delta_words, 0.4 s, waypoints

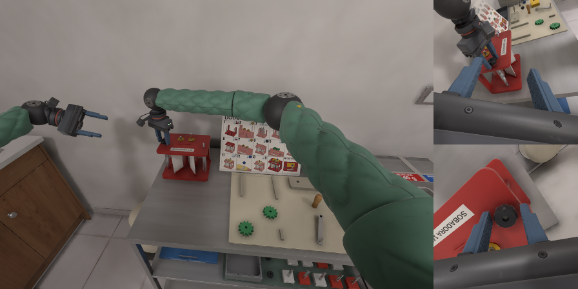R -248 504 723, 1 100 1, -86 1 52, 41. L -447 369 624, 95 31 8, -11 55 -83, 65. Base. Camera 1567, 0 59 81, 100 -1 0

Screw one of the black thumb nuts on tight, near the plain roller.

R right 0 ccw 50 L right 0 B500500500
